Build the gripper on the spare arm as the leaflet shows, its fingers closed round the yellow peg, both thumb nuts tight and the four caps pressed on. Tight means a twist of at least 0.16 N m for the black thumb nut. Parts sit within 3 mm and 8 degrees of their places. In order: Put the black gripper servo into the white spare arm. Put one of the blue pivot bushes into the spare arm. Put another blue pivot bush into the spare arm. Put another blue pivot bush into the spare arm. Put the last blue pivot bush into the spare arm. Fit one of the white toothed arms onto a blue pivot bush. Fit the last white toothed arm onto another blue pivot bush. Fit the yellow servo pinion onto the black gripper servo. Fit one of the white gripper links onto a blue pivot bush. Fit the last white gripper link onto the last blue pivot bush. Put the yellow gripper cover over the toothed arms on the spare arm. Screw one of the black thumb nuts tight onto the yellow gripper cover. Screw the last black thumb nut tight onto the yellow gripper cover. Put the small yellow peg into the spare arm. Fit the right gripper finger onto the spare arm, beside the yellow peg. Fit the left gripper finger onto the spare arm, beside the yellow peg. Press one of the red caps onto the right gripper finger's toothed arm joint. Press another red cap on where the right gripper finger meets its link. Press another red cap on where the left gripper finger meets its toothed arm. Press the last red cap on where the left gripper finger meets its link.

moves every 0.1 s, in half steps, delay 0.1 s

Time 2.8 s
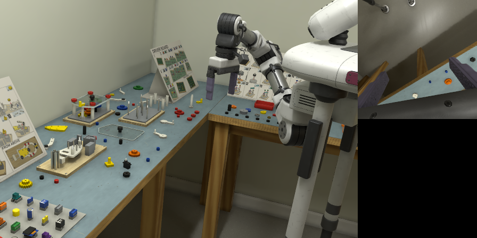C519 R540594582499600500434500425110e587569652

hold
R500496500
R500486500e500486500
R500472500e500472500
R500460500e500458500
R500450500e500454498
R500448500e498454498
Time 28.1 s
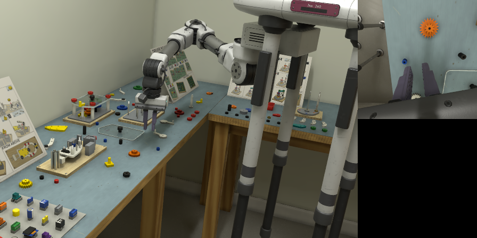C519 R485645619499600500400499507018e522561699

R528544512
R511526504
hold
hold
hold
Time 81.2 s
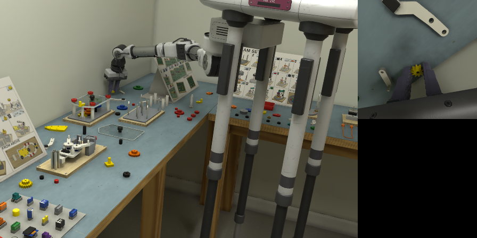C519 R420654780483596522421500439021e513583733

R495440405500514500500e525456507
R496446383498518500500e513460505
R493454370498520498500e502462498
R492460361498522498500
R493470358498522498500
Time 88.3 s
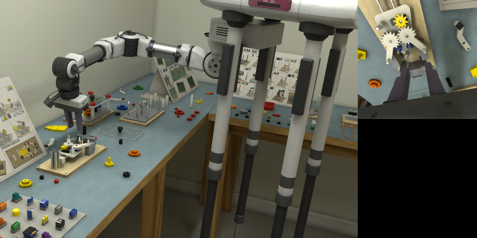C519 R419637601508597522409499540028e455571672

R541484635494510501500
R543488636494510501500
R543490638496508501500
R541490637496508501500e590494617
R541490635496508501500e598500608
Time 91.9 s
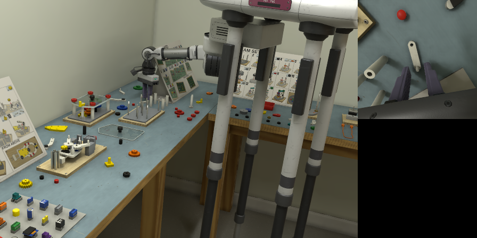C519 R467660766500600500428500569025e551587737

R500518500
R500510500
R500504500
hold
hold
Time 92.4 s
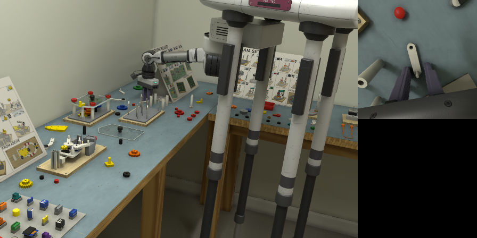C519 R467663766500600500428500569025e551589737

hold
R500500500500500500475
hold
hold
hold
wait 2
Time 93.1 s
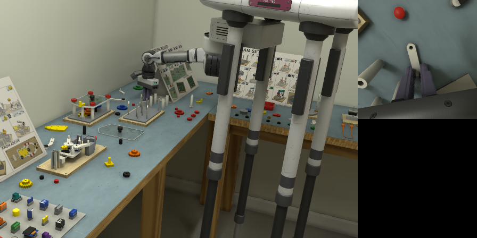C519 R467663766500600500428500569012e551589737

R500486500
R498464498e504488501
R497436485e510478500
R493418464500502500500e512460501
R487410438e508450502
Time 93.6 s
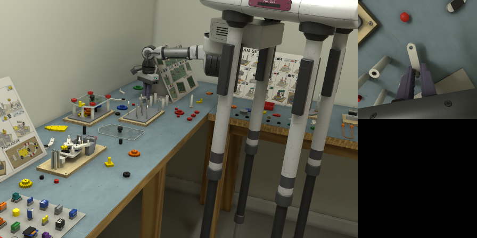C519 R467652763500600500428500570012e553584737

R480418410
R476432389498502500500
R473448376
R472460369498502500500
R471470367498502500500e465488503
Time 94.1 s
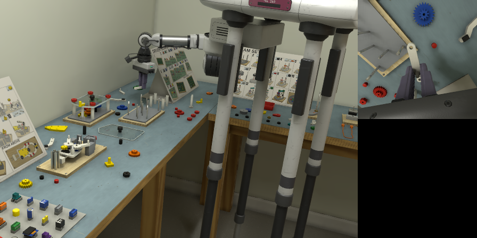C519 R461636736500600501429499571012e551574737

R469476365498504500500
R470482363
R472486361500502500500
R472490361500502500500
R470494361
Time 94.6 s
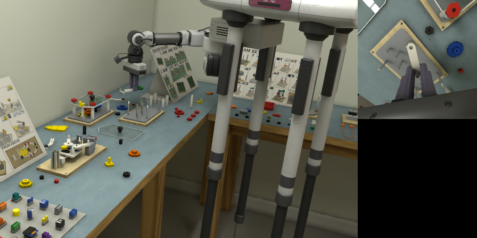C519 R454631701500600501431499573012e536571737

R470498363498504500500
R470500363
R472502363e387502472
R472506363500502500500
R470508363
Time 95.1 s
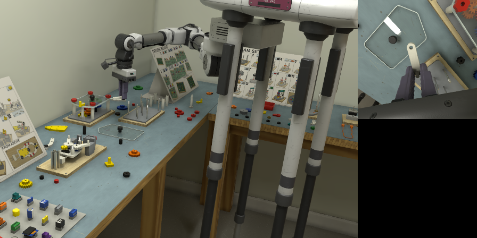C519 R446632666500600500433500574012e509570731

R470508363500504500500
R470510363
R472512363
R471516365500502500500
R471518365
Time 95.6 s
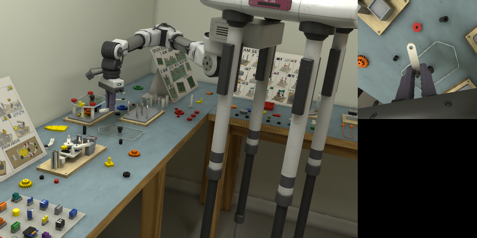C519 R439634632500600501435500576012e479569712

R471520367498504502500
R473520378
R476520393500502502500e439518410
R480520410e452520418
R483520425
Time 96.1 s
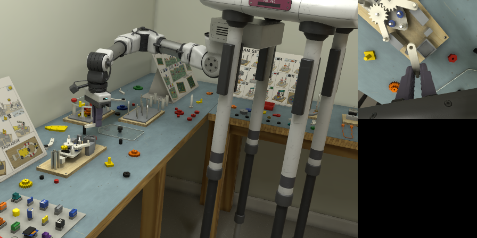C519 R433640602500600501436500577012e461573687

R487522446
R493528466
R495524483498502500500
R499514494
hold
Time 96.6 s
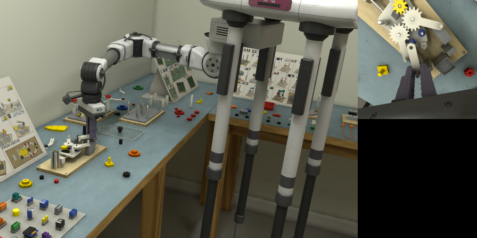C519 R431645594500600500437500578012e457577680

hold
hold
hold
R498504500502500502500
R498508500
R498510500
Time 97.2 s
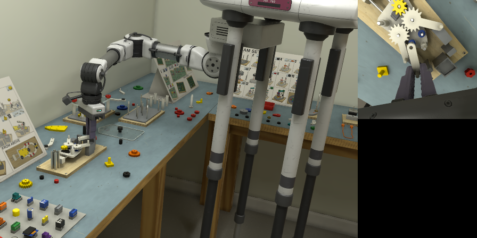C519 R431646594499600500437499577012e457577679

R500510500
R500510500
R500512500
R500512502
R500512500
